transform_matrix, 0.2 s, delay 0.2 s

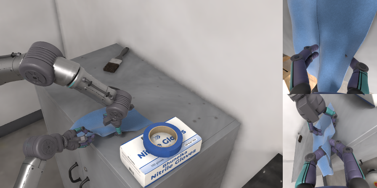R 327 145 57, 49 73 -48, 33 -66 -68, 0, tips 0 -5 98, 8 3 98, -8 6 98. L 378 221 23, -23 37 -90, 62 -66 -43, 40, tips 0 26 96, 8 -25 97, -8 -25 97. Camera 533 -398 662, -8 78 -62, 99 10 1
right matrix: 0.807 0.328 0.491 0.327 -0.176 -0.661 0.730 0.145 0.564 -0.675 -0.476 0.057; gripper: 0.000; thumb: 0.000 -0.005 0.098; index: 0.008 0.003 0.098; middle: -0.008 0.006 0.098
left matrix: 0.752 0.616 -0.234 0.378 0.655 -0.661 0.366 0.221 0.071 -0.429 -0.901 0.023; gripper: 0.040; thumb: 0.000 0.026 0.096; index: 0.008 -0.025 0.097; middle: -0.008 -0.025 0.097

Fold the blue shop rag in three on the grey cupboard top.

right thumb: 0.000 0.006 0.093; index: 0.008 -0.006 0.094; middle: -0.008 -0.003 0.094
left matrix: 0.762 0.619 -0.190 0.396 0.635 -0.657 0.407 0.235 0.127 -0.431 -0.893 0.023; index: 0.008 -0.026 0.097
